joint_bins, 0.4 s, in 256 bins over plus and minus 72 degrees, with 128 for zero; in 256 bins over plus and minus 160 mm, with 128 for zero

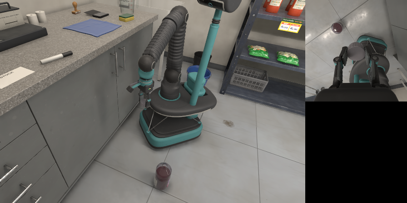R joints -41 4 113 0 63 -157, 385 282 656, 0 1 -100, 30 -95 -1, 42. Torso joints 155. Camera 670 983 1284, -33 -70 -63, -92 37 7

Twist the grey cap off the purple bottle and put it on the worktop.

140 122 114 128 149 129 87 128
